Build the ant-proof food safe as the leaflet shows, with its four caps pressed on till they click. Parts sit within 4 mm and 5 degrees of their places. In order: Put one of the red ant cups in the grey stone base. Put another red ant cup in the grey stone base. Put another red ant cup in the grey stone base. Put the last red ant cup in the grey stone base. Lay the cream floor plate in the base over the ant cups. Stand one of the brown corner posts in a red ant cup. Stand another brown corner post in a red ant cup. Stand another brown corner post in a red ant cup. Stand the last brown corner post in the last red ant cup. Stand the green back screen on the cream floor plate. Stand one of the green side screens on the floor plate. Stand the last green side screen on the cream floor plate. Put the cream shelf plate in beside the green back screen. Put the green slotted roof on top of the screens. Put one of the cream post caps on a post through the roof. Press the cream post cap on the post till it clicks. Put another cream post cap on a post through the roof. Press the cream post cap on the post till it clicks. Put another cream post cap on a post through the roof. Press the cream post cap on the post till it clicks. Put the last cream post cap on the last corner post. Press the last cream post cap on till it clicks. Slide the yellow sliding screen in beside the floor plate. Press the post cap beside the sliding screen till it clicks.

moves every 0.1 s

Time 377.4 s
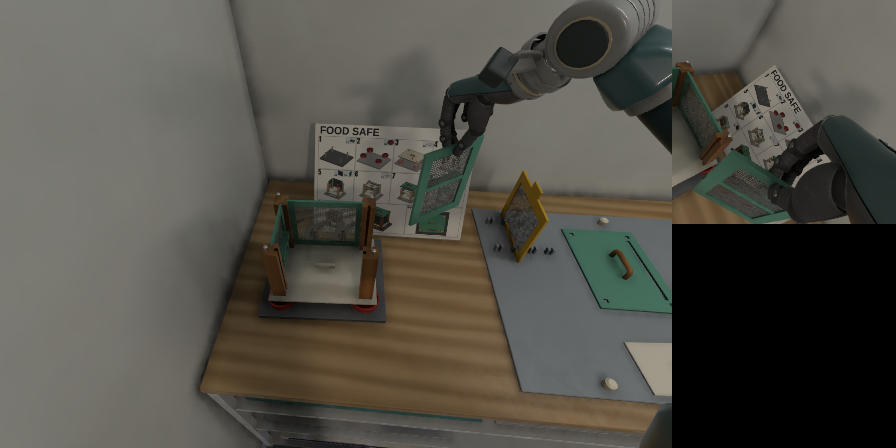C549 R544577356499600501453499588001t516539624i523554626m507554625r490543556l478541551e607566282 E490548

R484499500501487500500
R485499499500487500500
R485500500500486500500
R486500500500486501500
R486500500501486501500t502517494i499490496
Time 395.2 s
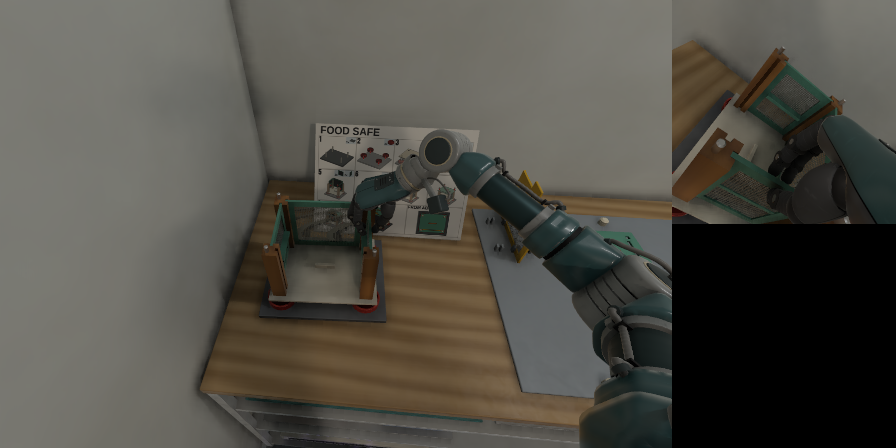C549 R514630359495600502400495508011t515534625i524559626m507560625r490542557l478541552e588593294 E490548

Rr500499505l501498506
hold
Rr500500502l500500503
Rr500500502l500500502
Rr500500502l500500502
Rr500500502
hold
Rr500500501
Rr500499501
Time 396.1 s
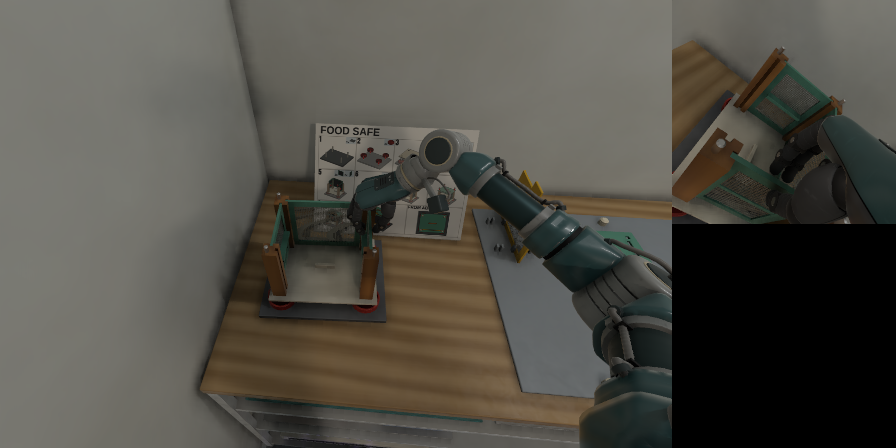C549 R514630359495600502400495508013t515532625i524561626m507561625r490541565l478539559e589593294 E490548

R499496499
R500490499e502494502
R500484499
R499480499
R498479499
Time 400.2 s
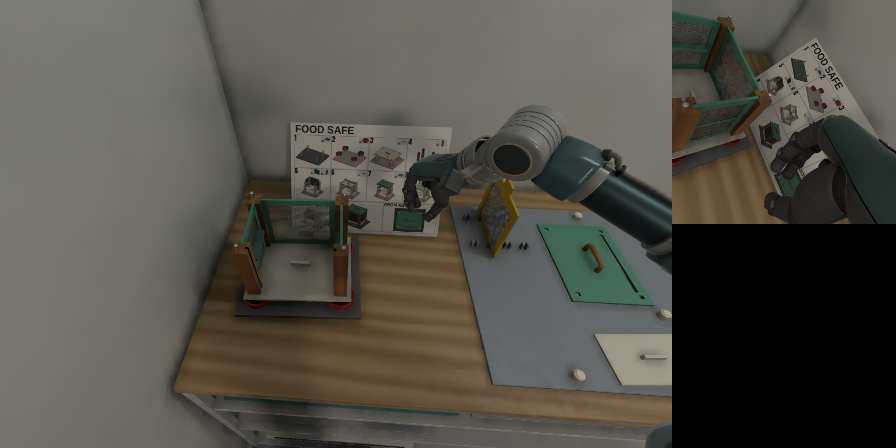C549 R537608351500600500442500582019t515530625i524564626m507565626r490540566l478539559e610575275 E490548

B488464491
B487460490
B486457490
B485454489
B484452488
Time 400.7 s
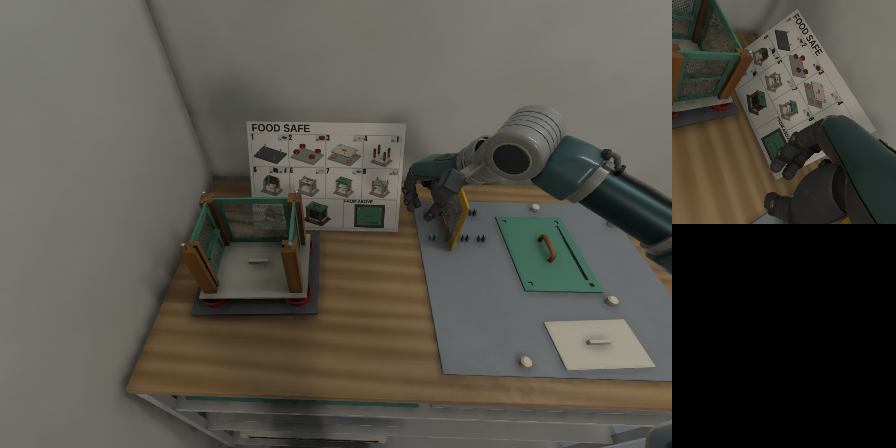C549 R536608351500600500442500582019t515530625i524564626m507565626r490540566l478539559e610575276 E490548

B483450488
B482449488
B482448488
B482447487
B482446487
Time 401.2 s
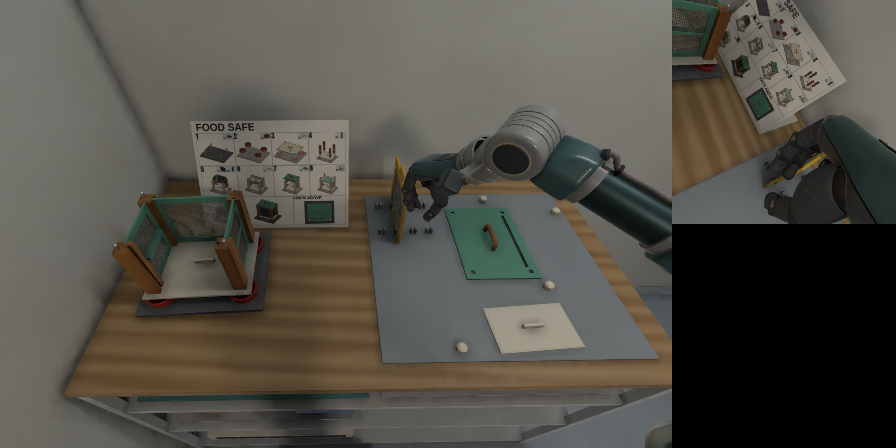C549 R536608351500600500442500582019t515530625i524564626m507565626r490540566l478539559e606575277 E490548

B482446487
B483447487
B483449487
B483450488
B484452489
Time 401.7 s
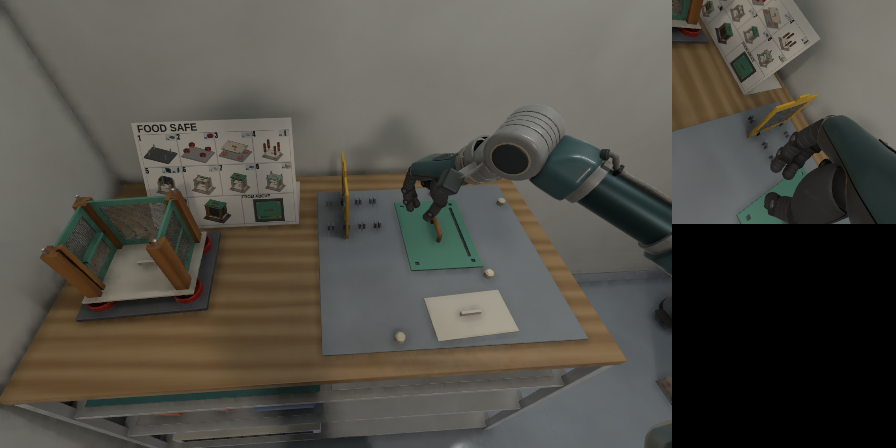C549 R536608351500600500442500582019t515530625i524564626m507565626r490540566l478539559e606575277 E490548

B485454489
B486457489
B486460490
B488463491
B489466492
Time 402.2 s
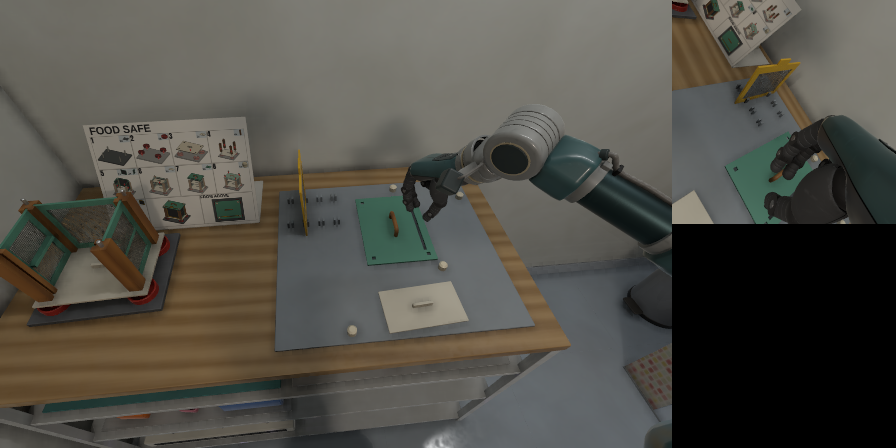C549 R536608351499600500442500582019t515530625i524564626m507565626r490540566l478539559e607575277 E490548

B490470493
B491475494
B493479495
B495484496
B496488497
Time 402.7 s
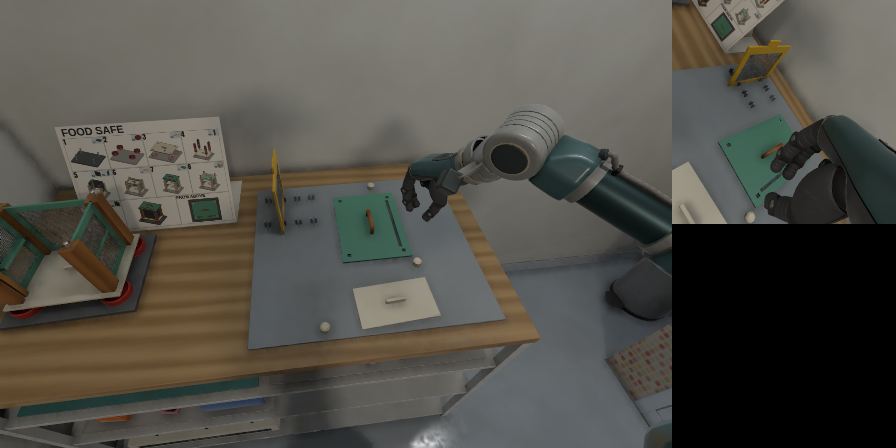C549 R536608351499600500442500582019t515530625i524564626m507565626r490540566l478539559e609575276 E490548

B498493498
hold
hold
hold
hold
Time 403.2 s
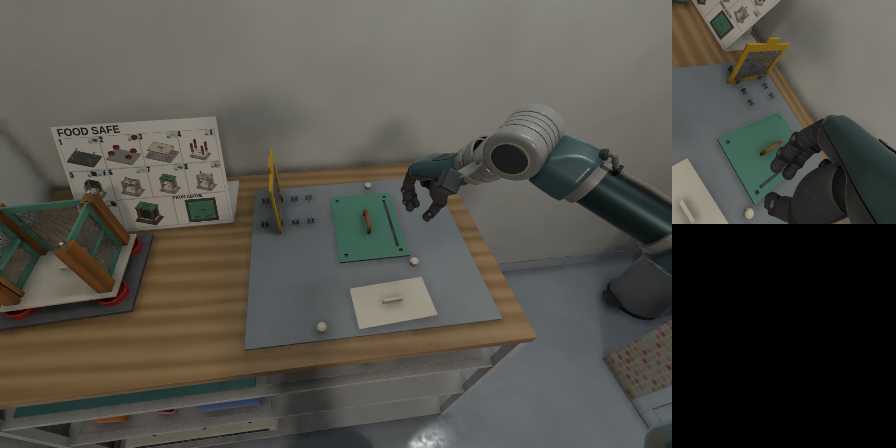C549 R536608351500600500442500582019t515530625i524564626m507565626r490540566l478539559e610575276 E490548

hold
hold
E490508
E472524
E456537
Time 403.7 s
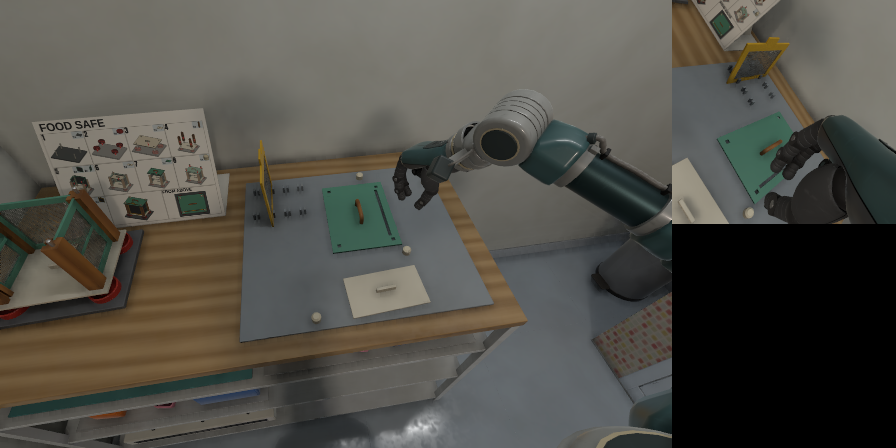C552 R529607353500600500438500578019t515530625i524564626m507565626r490540566l478539559e607574283 E487551

E457536
hold
hold
hold
hold
hold
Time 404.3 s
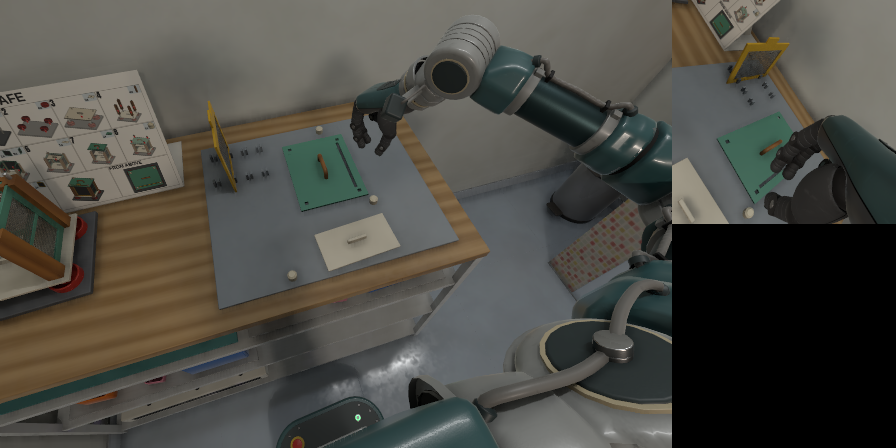C558 R513605358500600500428500570019t515530625i524564626m507565626r490540566l478539559e599572298 E479557

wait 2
R498507496500502500500
R497516494500504500500
R496527491500507500500
R495533491500509500500
R494540490500511500500
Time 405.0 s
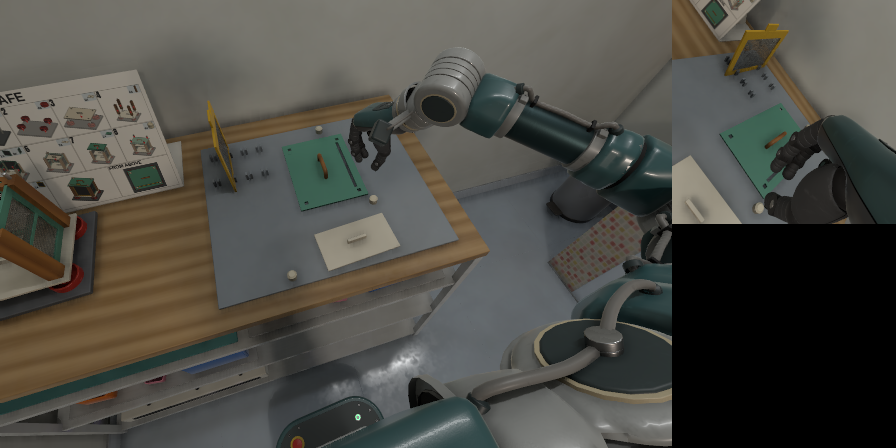C558 R512615355500600500435500576019t515530625i524564626m507565626r490540566l478539559e599575296 E479557

R494543490501511500500
R494546489500512500500
R495547488500512500500
R497547487500512499500
R498545488501512499500
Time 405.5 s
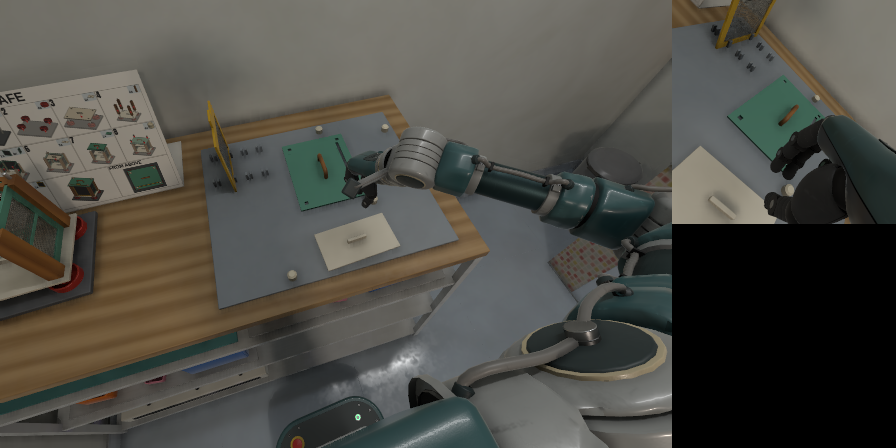C558 R510638351500600500452500588019t515530625i524564626m507565626r490540566l478539559e597585294 E479557

R498539490501510500500
R498533492500508500500
R499525494500506500500
R499520496500504500500
R500516498
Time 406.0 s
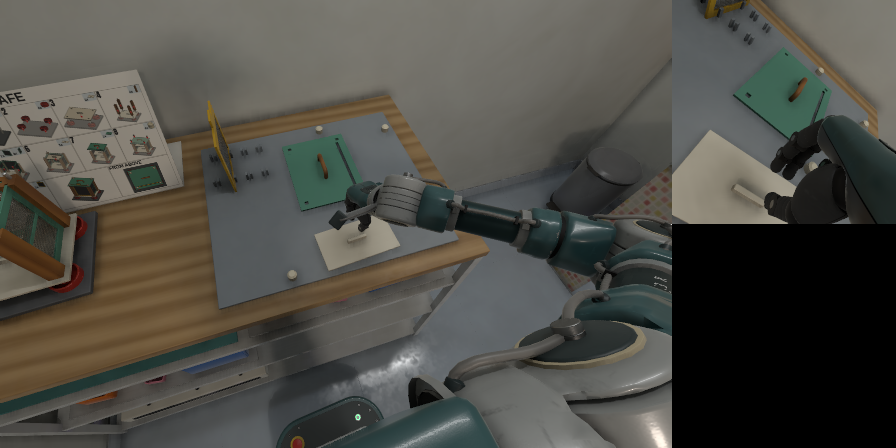C558 R509654347499600500464500593019t515530625i524564626m507565626r490540566l478539559e594594291 E479557

R500515498
R500515499
R499516498
R500516499e498504499
R499514498
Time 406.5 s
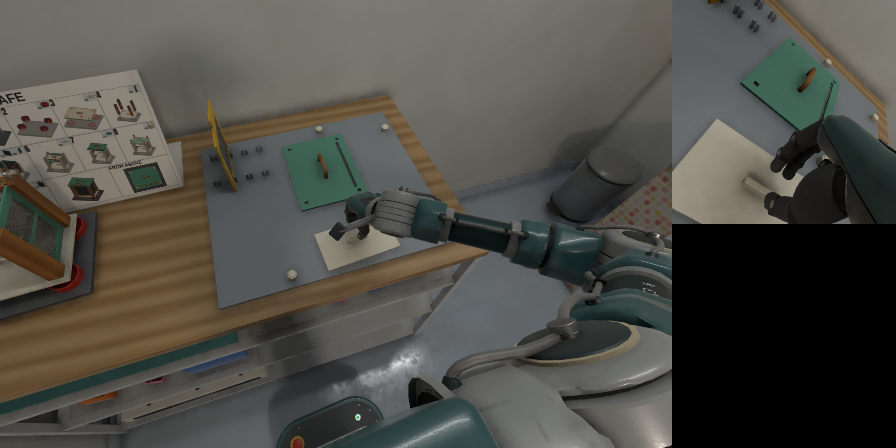C558 R509662347499600500464500593019t515530625i524564626m507565626r490540566l478539559e593597290 E479557

R500512499
R499510499
R500506500
hold
hold
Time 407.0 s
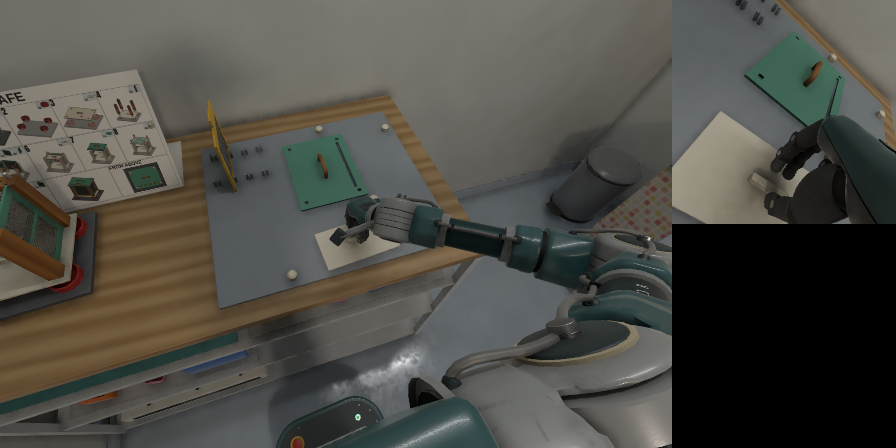C558 R510667348499600500464500593019t515530625i524564626m507565626r490540566l478539559e592599289 E479557

hold
R499501499
R499504499
R499506499
R499507499
R499506499
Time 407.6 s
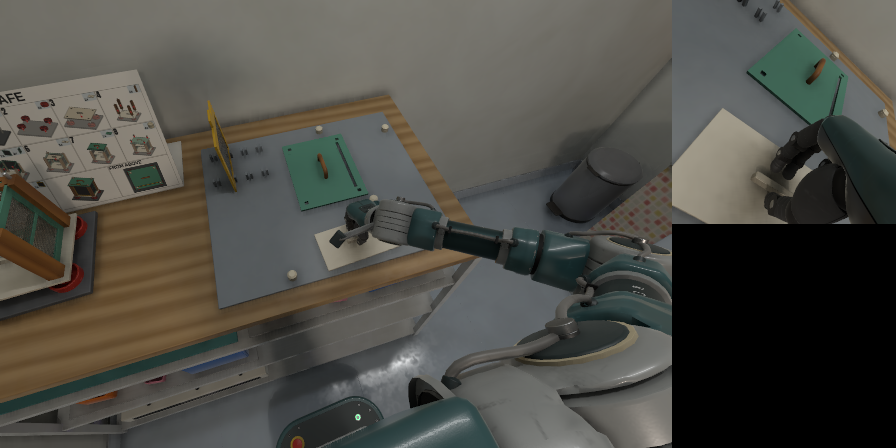C558 R509669348499600500464500593019t515530625i524564626m507565626r490540566l478539559e591600289 E479557

R499506499
R499504499
R500503499
hold
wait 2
Rt500507500i500493500m500494500
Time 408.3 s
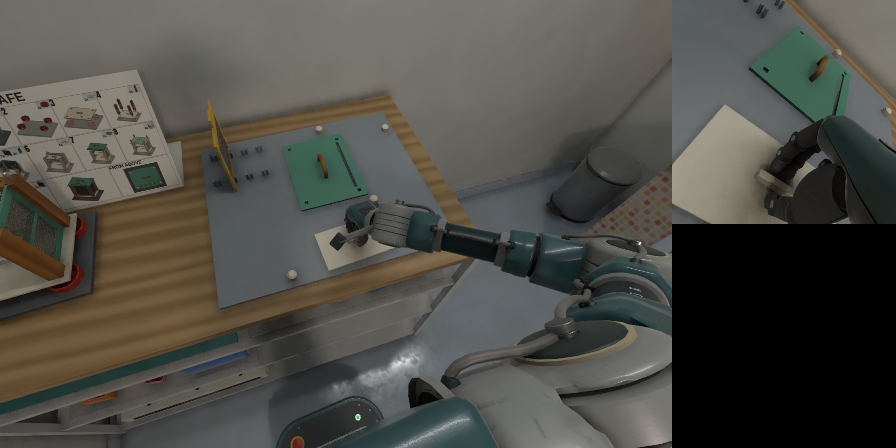C558 R510671348499600500464500593019t515530625i524564626m507565626r490540566l478539559e591601289 E479557

hold
Rt500507499i500493499m500494499
Rt500507499i500492499m500494499
Rt500501500i500495500m500495500
Ri499499499m500498500
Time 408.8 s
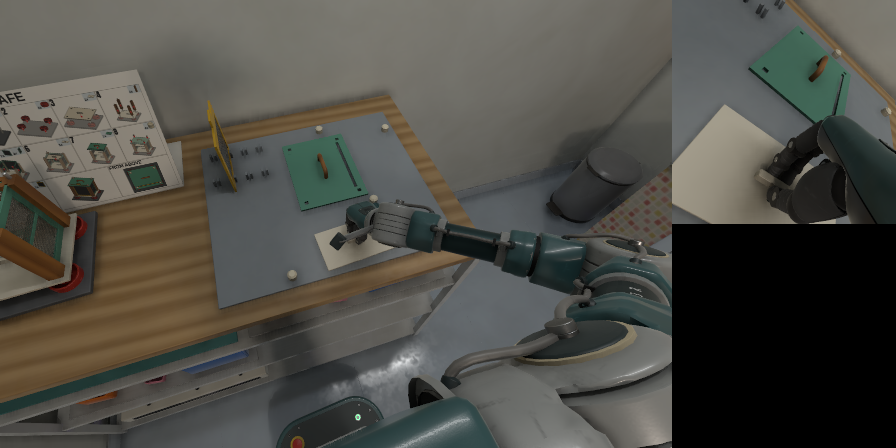C558 R510671348499600500464500593005t515536625i525556626m507557625r490540566l478539559e591601289 E479557

Rt501511496i498494497m499497498
Rt502522492i498491496m499494496r500500497l501500498
R499500499t503528488i497487495m499490495
Rt503526489m499490495r500500497l501500497
Ri497486494m499489494r500500497
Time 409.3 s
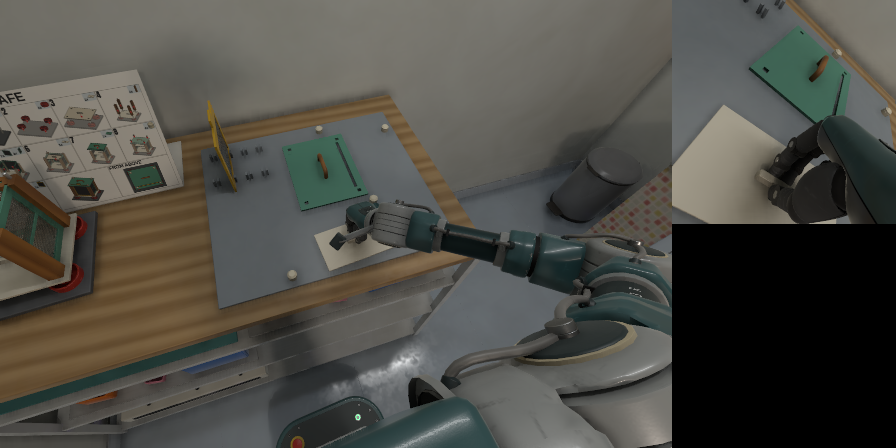C558 R509671348499600500464500593002t515538624i523555626m506556625r490540563l479539557e591601289 E479557

Rl500500498
Rr500500497l500500498
hold
Ri496487495r500501497l500501498
hold
Rr500501498l500501498
hold
R499499500
R499494500m500490495r500501499l500501499
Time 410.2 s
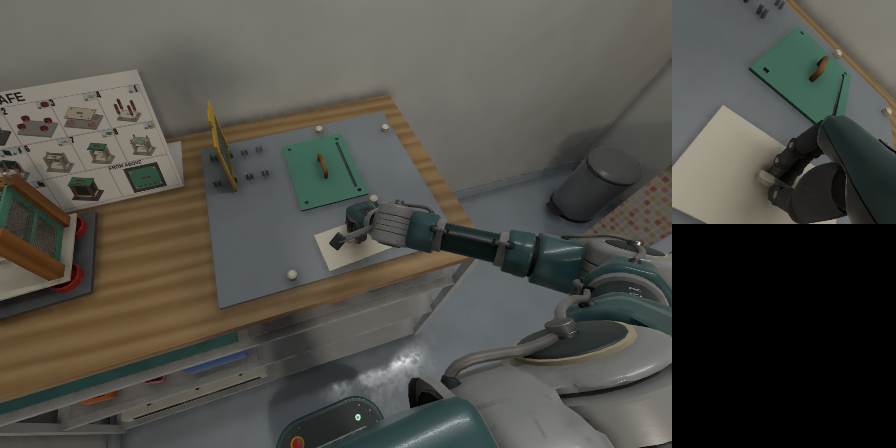C558 R509671348499600500464500593002t515538624i524555626m506556624r490541557l478541552e591601289 E479557

R498488499
R498483498
R499481498r500501499
R500482499
R499483499
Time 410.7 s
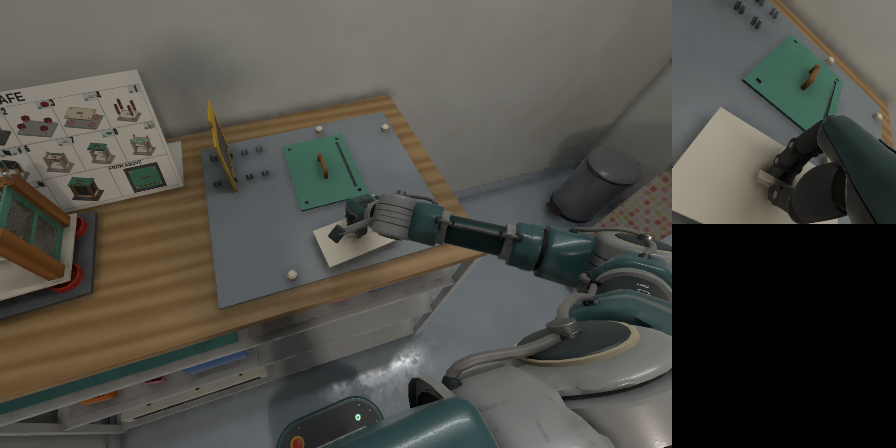C558 R509664348499600500464500593002t515538624i524555626m507556625r490542556l478542551e592598290 E479557

R496481500500501499500
R491476502500502499500
R486472502500502500500e493497511
R483468502500503500500
R481465502500503500500
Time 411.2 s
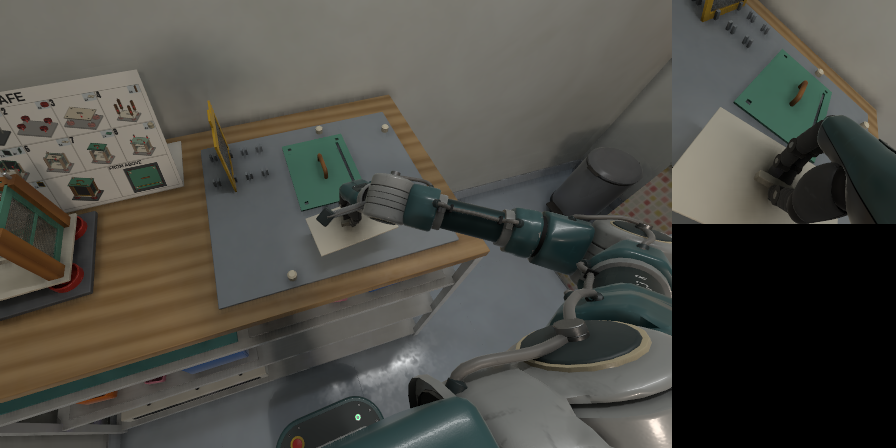C558 R505652349500600500467500595002t515538624i524555626m507556625r490542556l478542551e590597294 E479557

R480462504500503500500
R480462504500503500500
R480462502500503500500
R479462502500503499500
R479461503500503499500e477496522
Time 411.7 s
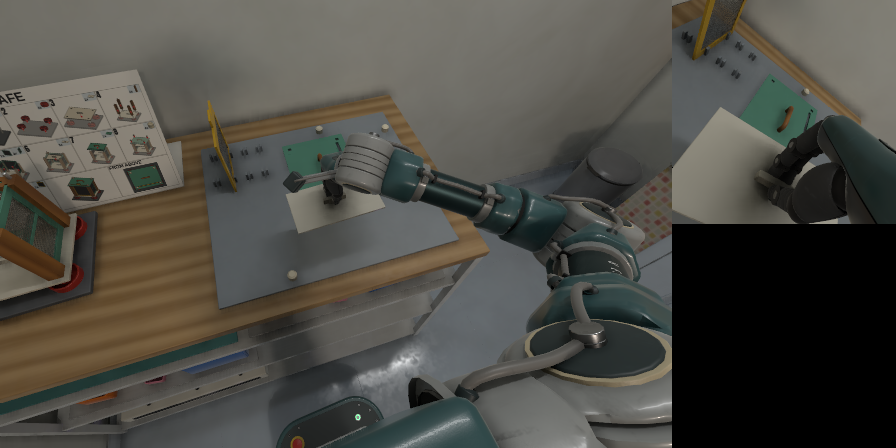C558 R495633351500600500473500596002t515538624i524555626m507556625r490542556l478542551e580598303 E479557

R479461503500503500500
R481463502500503500500
R481464501500503500500
R482466502500503500500
R484470502500503500500
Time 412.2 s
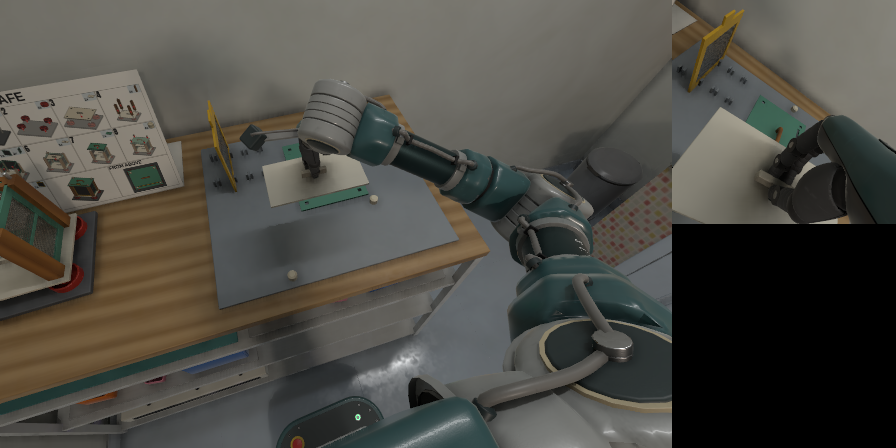C558 R485614353500600500478500597002t515538624i524555626m507556625r490542556l478542551e567595313 E479557

R488475501
R491482500501502499500
R494488499
hold
hold
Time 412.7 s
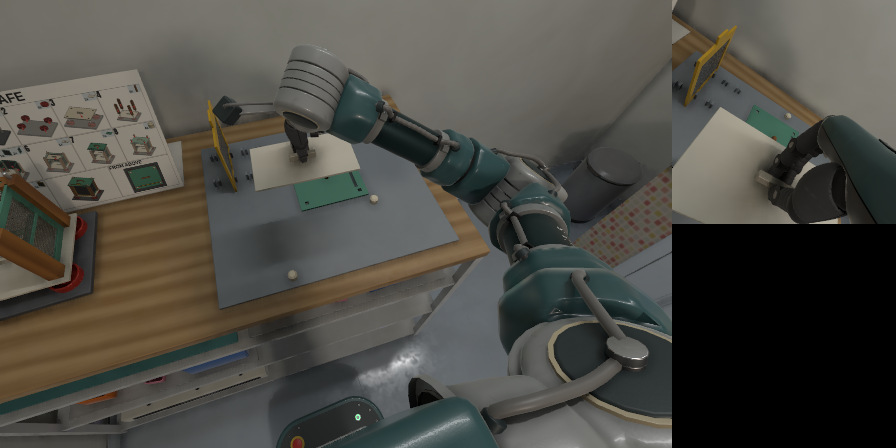C558 R481606354501600501481499598002t515538624i524555626m507556625r490542556l478542551e560593317 E479557

hold
hold
R499499499
R499499498
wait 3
B501502501
B502507502
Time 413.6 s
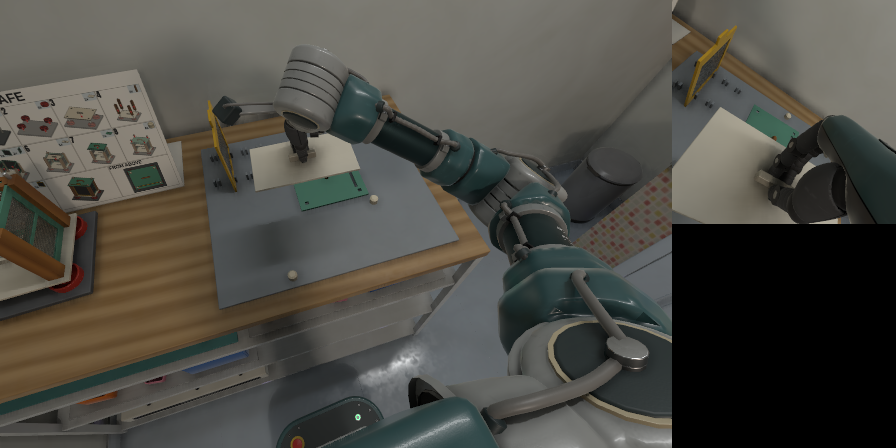C558 R481606354501600501481499598002t515538624i524555626m507556625r490542556l478542551e560593317 E479557

B505516504
R497500498500500500500 B508525506
Rt504526489m498489495 B511534508
B514542511
R499499499 B516549512
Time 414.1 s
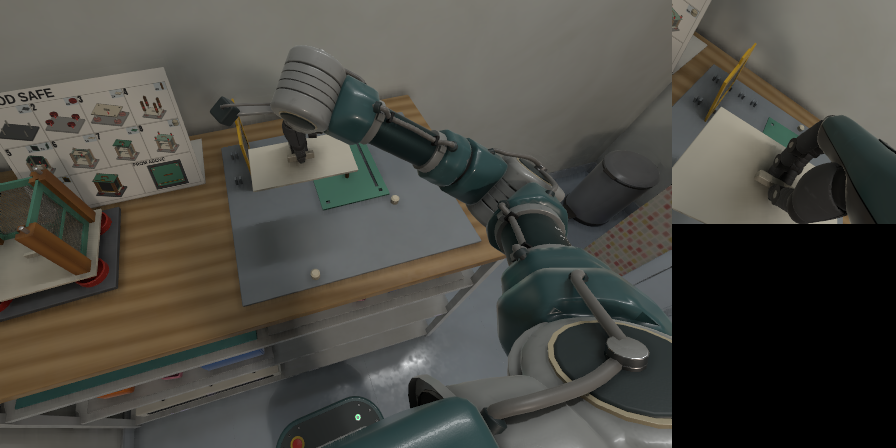C558 R480606354500600500481500598002t515538624i524555626m506556625r490542556l478542551e559593317 E479557

B517555514
B518560515
B520564516
B521567517
B522570518
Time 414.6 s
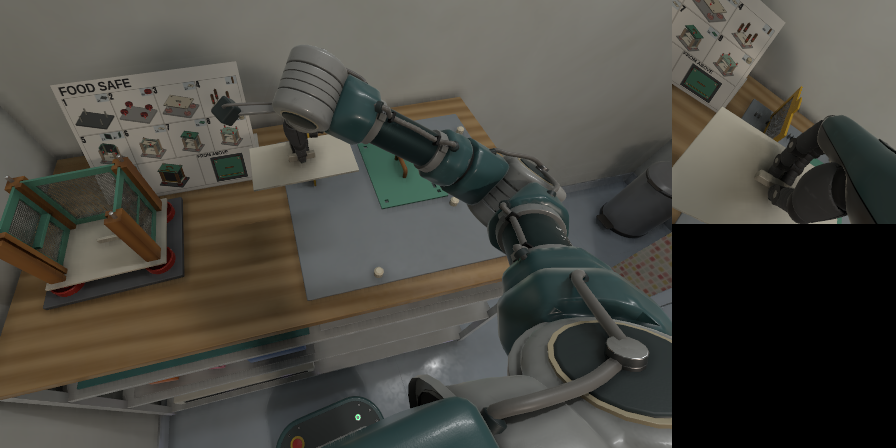C558 R481606354500600501481500598002t515538624i524555626m506556625r490542556l478542551e555593317 E479557

B522571518
B523572518
B522571517
B522569517
B521565516
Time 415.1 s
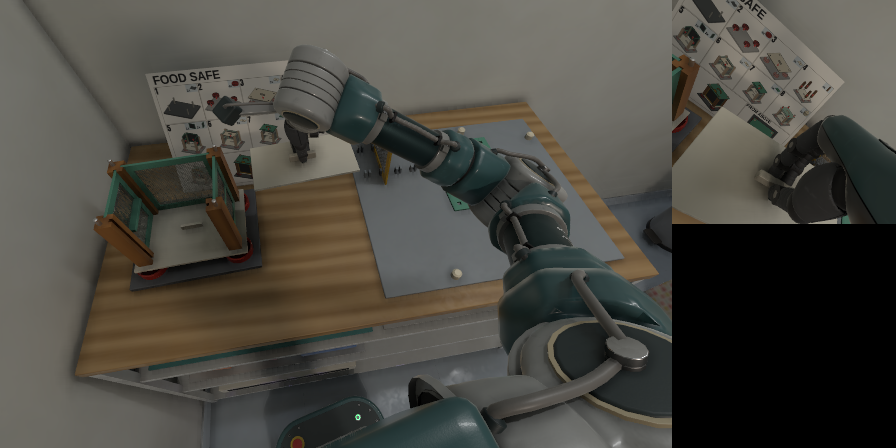C558 R482606354501600500481500598002t515538624i524555626m506556625r490542556l478542551e561593317 E479557

B519561516
B517556514
B516550513
B514543511
B512536509
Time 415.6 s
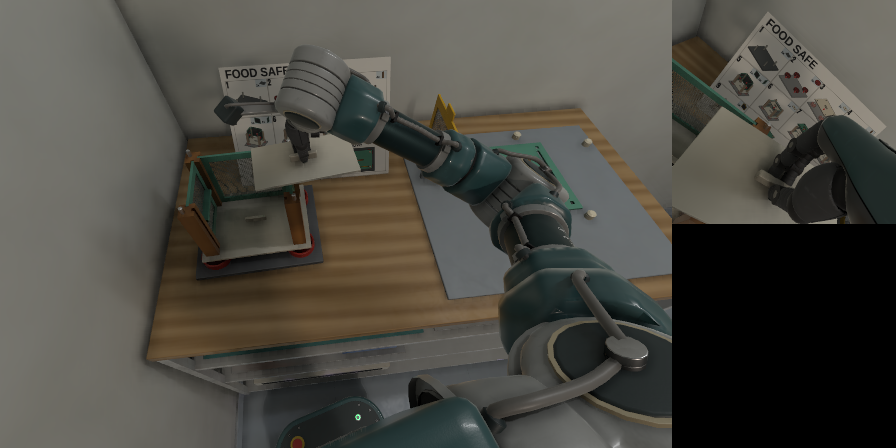C558 R482606354501600501481500598002t515538624i524555626m506556625r490542556l478542551e562593317 E479557

B509528507
B506519505
B503510503
hold
hold
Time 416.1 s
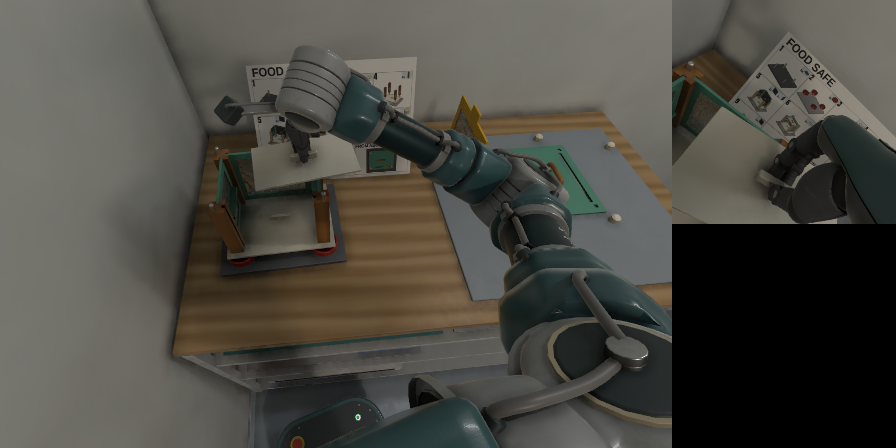C558 R482606354501600501481500598002t515538624i524555626m506556625r490542556l478542551e562593317 E479557

hold
hold
hold
hold
hold
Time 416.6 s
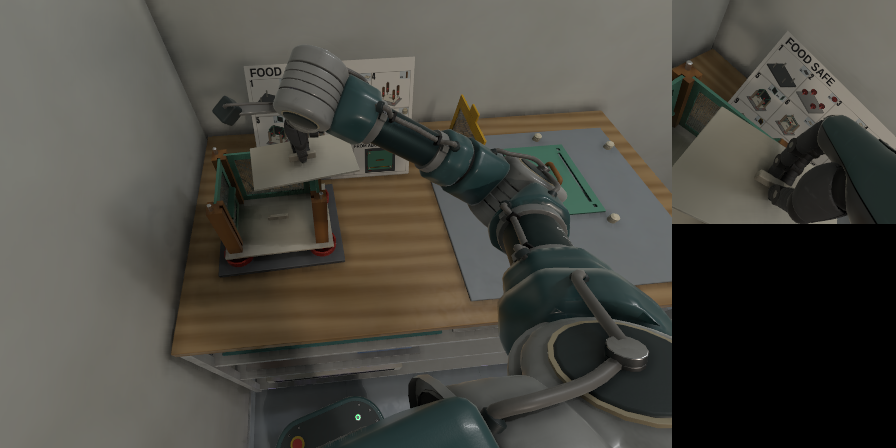C558 R481606354500600500481500598002t515538624i524555626m506556625r490542556l478542551e560593317 E479557

hold
E502499
E517491
E541478
E561468
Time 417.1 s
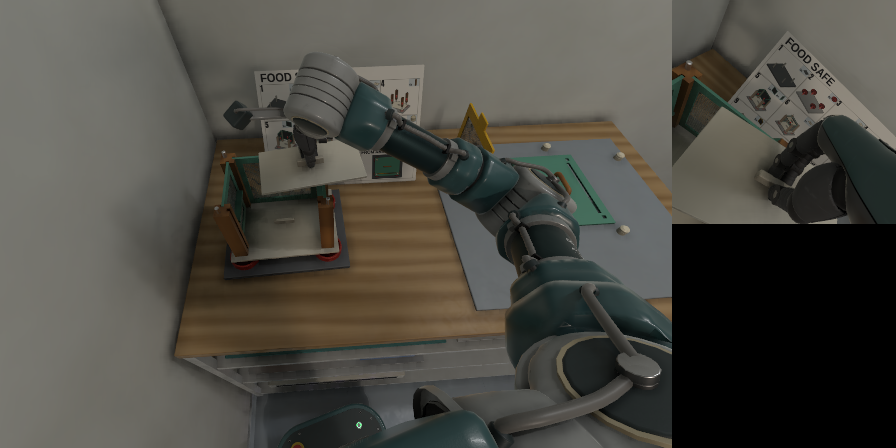C556 R488607354500600500486500599002t515538624i524555626m506556625r490542556l478542551e565594313 E482555

E563466
E545476
hold
hold
hold
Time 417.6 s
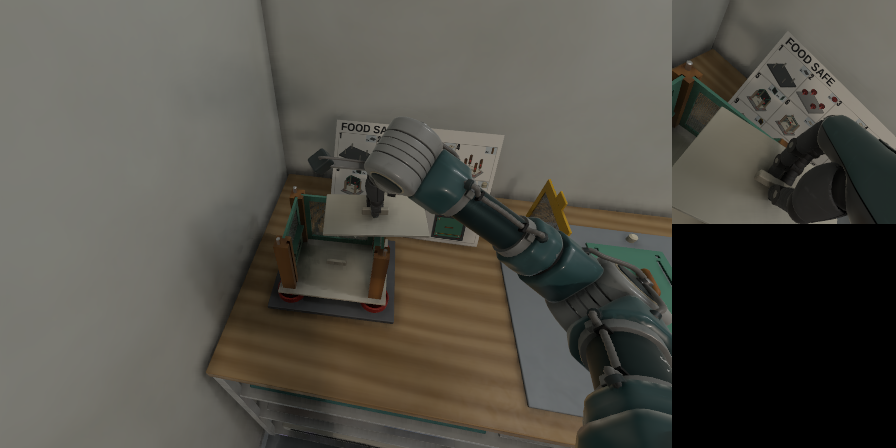C550 R515609352501600500508500600002t515538624i524555626m506556625r490542556l478542551e581596295 E495549

hold
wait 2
R493499501
R487500504500501500500
R481500508500502500500
R479500510500502500500
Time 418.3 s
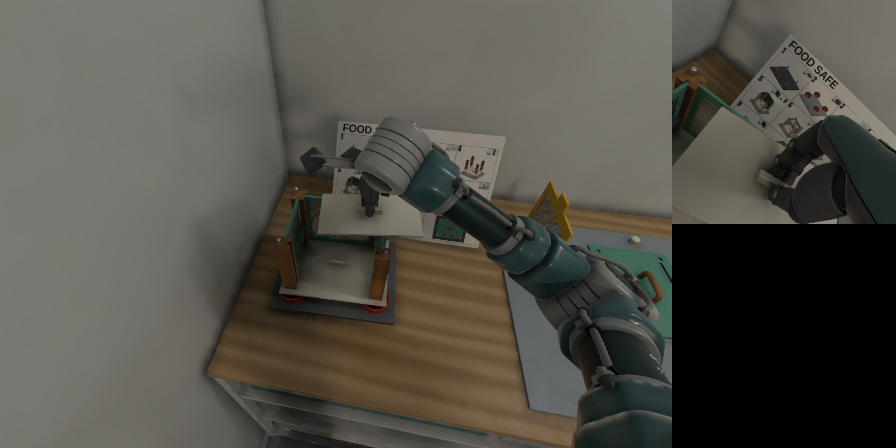C550 R512609354500600500510500600002t515538624i524555626m506556625r490542556l478542551e577597297 E495549

R477499511500502500500
R476500511500502500500
R476500511501502501500
R478501509501502501500
R483501506
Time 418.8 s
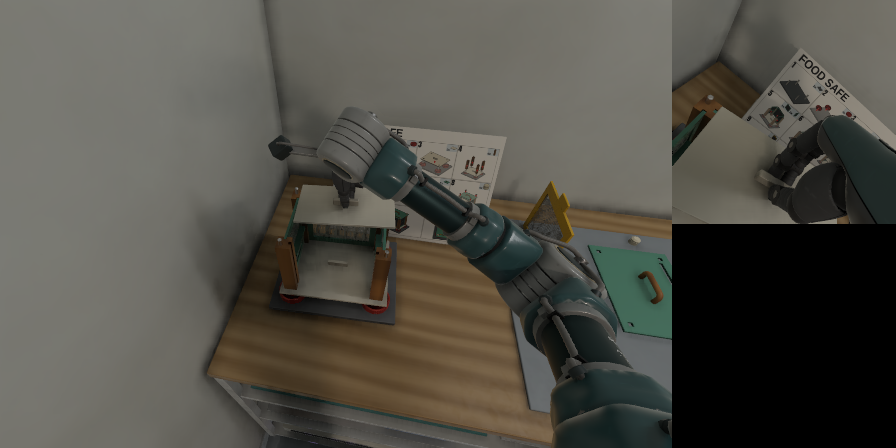C550 R501610360500600500513500599002t515538624i524555626m506556625r490542556l478542551e566597303 E495549

R489503503500501500500
R495507501
R497510499
R498510498
R498509498
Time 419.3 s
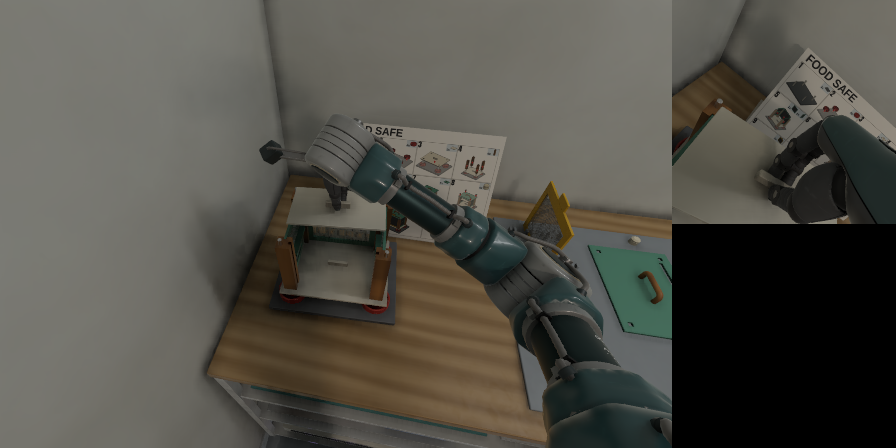C550 R498614361499600500514500599002t515538624i524555626m506556625r490542556l478542551e564598303 E495549

R499508499
R499507499
R499504498
hold
hold
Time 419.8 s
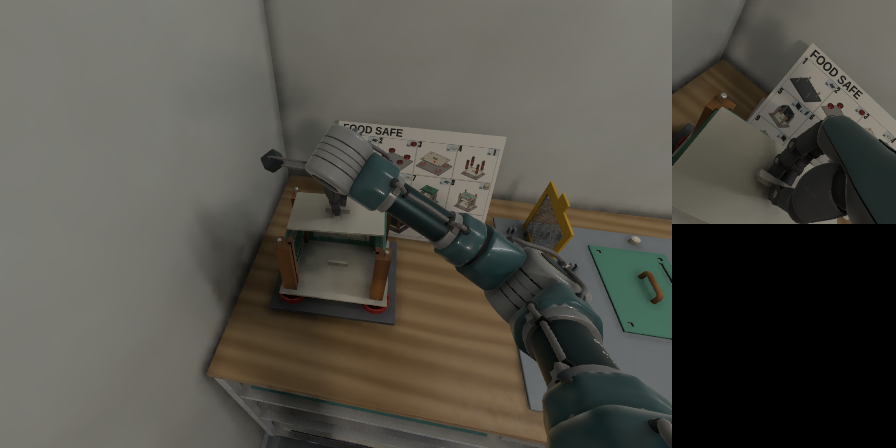C550 R498617360499600500514500599002t515538624i524555626m506556625r490542556l478542551e564600302 E495549

R499499499t503525489
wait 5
R500500499
R500501499501501500500
R500501498
R499501498501501500500
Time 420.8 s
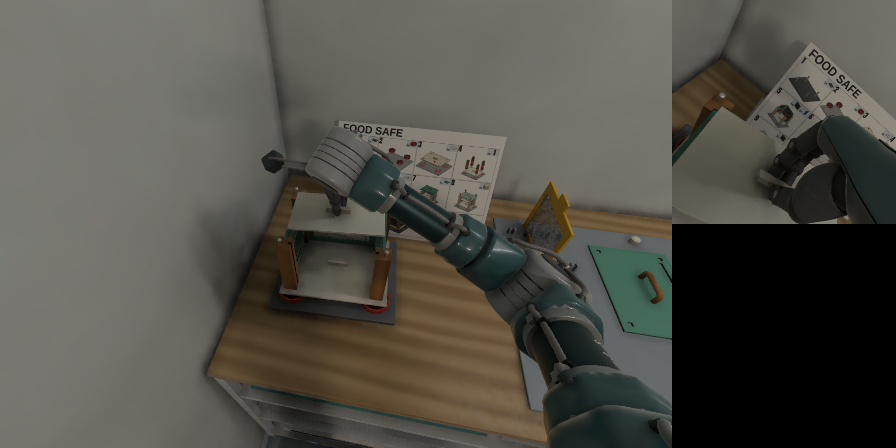C550 R498617361499600501515499599002t515538624i524555626m506556625r490542556l478542551e564600302 E495549

R499501498501501500500
R499502499501501501500
R499502499501501501500
R500501499502501500500
R499501499
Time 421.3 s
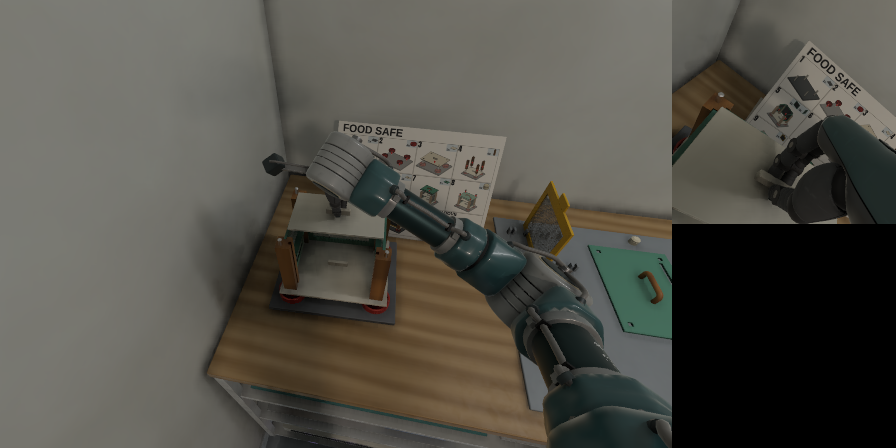C550 R498618361498600502517498599002t515538624i524555626m506556625r490542556l478542551e565601301 E495549

R499501499
R498502499
R498503499501501501500
R499505499
R500505499500500500500
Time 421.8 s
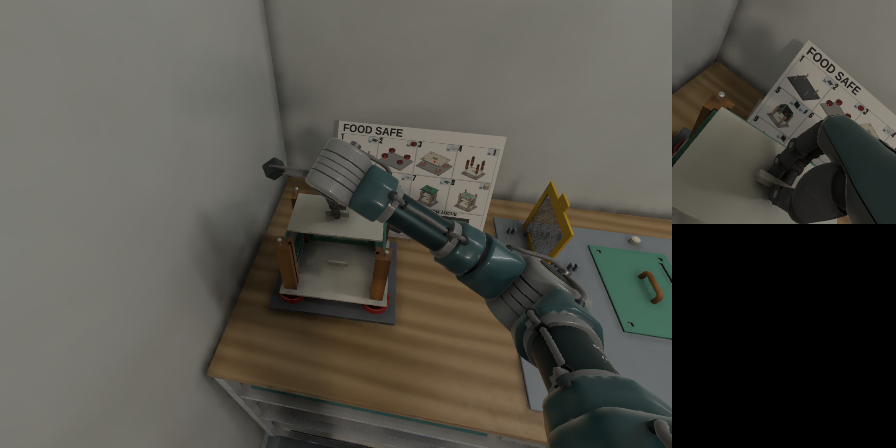C550 R498620361498600504518496598002t515538624i524555626m506556625r490542556l478542551e565602300 E495549

R500505499
R499504499
R499503499e503498500
hold
hold
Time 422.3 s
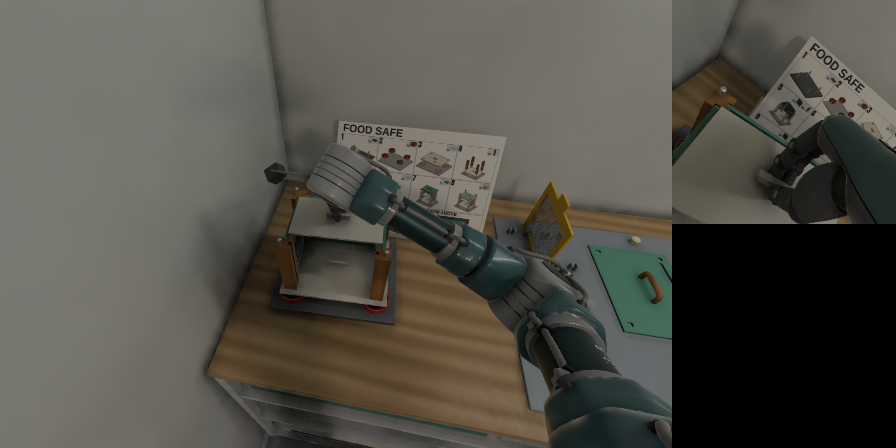C550 R498622361498600504517497598002t515538624i524555626m506556625r490542556l478542551e566602300 E495549

hold
R499500498
R499501497
R498502497
R498503498
R498504498
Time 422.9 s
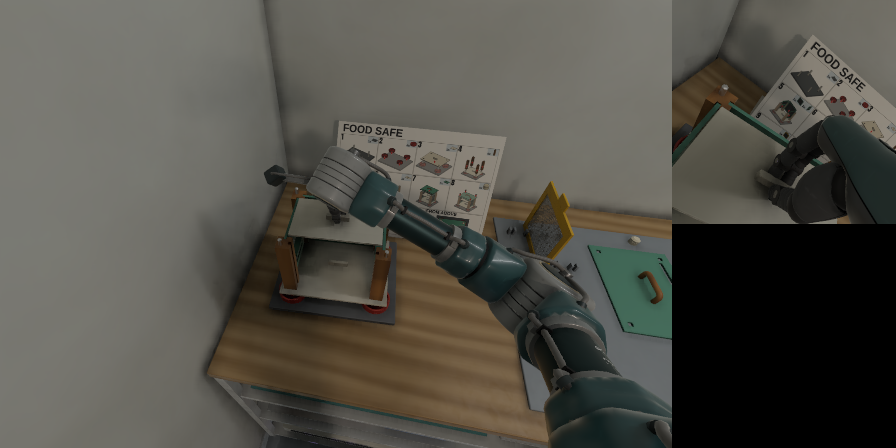C550 R498623361498600504517497598002t515538624i524555626m506556625r490542556l478542551e566603299 E495549

R499505498
R499504499
R499504499
hold
hold
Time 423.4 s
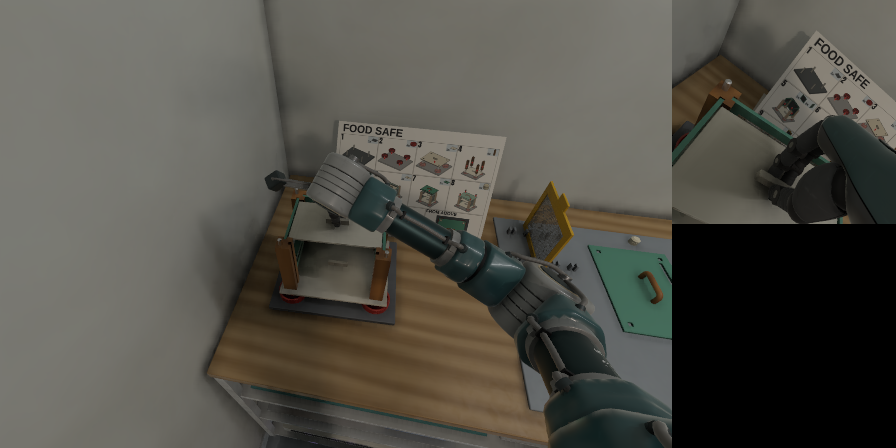C550 R498626360498600503517497598002t515538624i524555626m506556625r490542556l478542551e566604299 E495549

hold
R499501499
R499502499
R499505500
R499506500
R500508500
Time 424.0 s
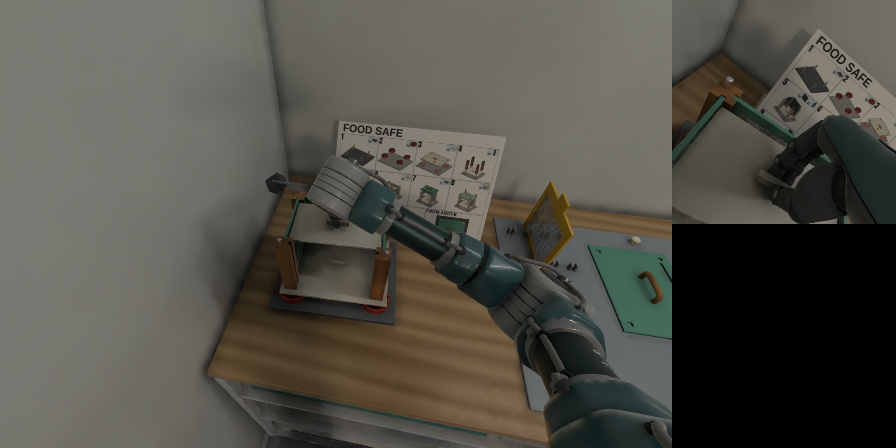C550 R498627361498600504517497598002t515538624i524555626m506556625r490542556l478542551e566604298 E495549

R500510499
R500511499
R499510499
R499510499
R499510499
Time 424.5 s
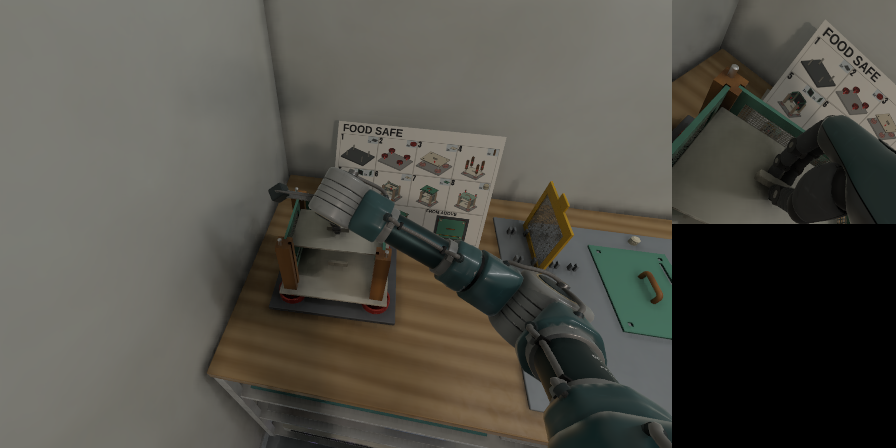C550 R498632361498600503517497598002t515538624i524555626m506556625r490542556l478542551e566606296 E495549

R499510499
R498510499
R498510499
R499510499
R500510498
